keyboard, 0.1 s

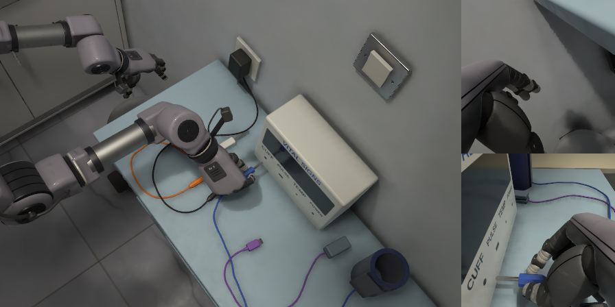R 122 980 392, 47 83 31, 42 11 -90, 3, tips 16 33 124, 21 56 126, 5 45 63, -12 43 55, -28 40 51. L -137 1122 703, 0 100 0, -79 0 -61, 96, tips 15 12 123, 26 -105 124, 5 -106 125, -16 -106 122, -40 -102 103. Camera 1855, 8 91 41, 100 -9 0

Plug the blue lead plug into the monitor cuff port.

R> x3
